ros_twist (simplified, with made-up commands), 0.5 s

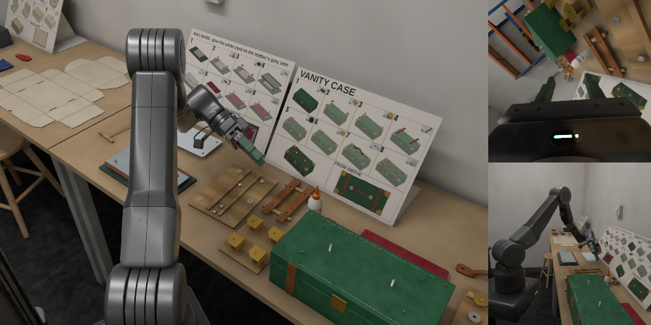R 450 300 145, 31 -87 -39, 39 49 -78, 58. Base. Camera 8 -428 834, 37 68 -64, 88 -48 0

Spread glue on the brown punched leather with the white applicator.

twist: {linear: {x: 0.103, y: -0.061, z: -0.004}, angular: {x: 0.45, y: -0.88, z: -0.95}}
gripper: {position: 0.058}
cmd_vel: {linear: {x: 0.000, y: 0.000}, angular: {z: 0.000}}
